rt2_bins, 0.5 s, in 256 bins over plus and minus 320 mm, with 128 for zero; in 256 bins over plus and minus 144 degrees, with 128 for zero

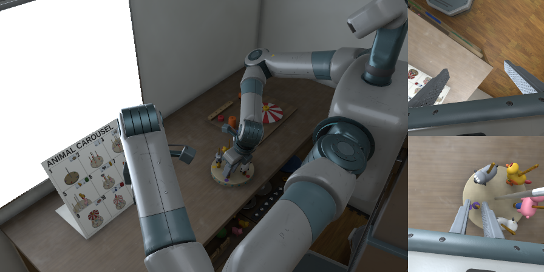R 448 -38 816, 33 -11 -94, -30 -96 1, 26. L 384 481 1154, 0 0 -100, -55 83 0, 128. Base. Camera 19 877 1818, 39 -67 -63, -86 -50 -1

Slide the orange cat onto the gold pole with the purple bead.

0 128 128 142 128 128 128 202 128 128 128 128 128 128 0 128 128 128
